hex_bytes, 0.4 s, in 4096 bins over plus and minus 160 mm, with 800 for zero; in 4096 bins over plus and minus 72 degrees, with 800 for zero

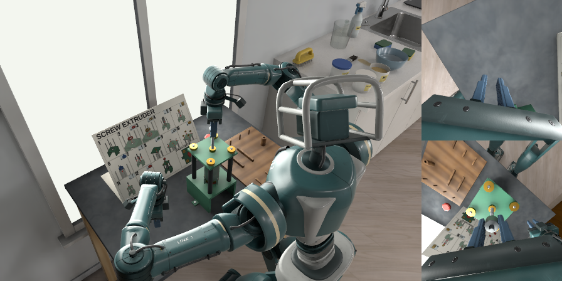R 26 758 872, 0 100 1, 0 1 -100, 27. L -164 1006 675, -1 100 1, -13 -1 99, 22. Base. Camera 1090, 1 68 73, 100 -2 0

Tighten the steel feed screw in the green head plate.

7FF8008008018069D3FFB800800800800800800CD3800800800
